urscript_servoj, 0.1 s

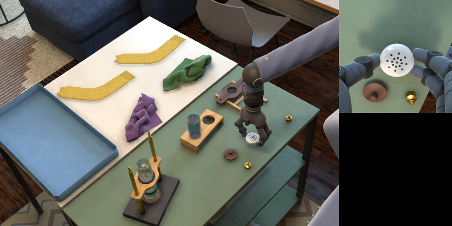R joints 104 39 -123 112 -64 2 -39, 682 -227 49, 0 1 -100, -95 -32 0, 49, tips 0 -36 176, 15 36 178, -15 36 178. Torso joints 682. Camera -234 614 1576, 60 -31 -73, -56 -82 -11
servoj([1.8111, 0.6860, -2.1454, 1.9473, -1.1152, 0.0307, -0.6857])
rq_move(172)
set_thumb([0.000, -0.036, 0.176])
set_index([0.015, 0.036, 0.178])
set_middle([-0.015, 0.036, 0.178])
set_torso([0.682])

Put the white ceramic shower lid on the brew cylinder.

servoj([1.8572, 0.6852, -2.1422, 1.9641, -1.1353, 0.0699, -0.6710])
rq_move(197)
set_thumb([0.000, -0.025, 0.173])
set_index([0.015, 0.027, 0.176])
set_middle([-0.015, 0.026, 0.176])
set_torso([0.684])
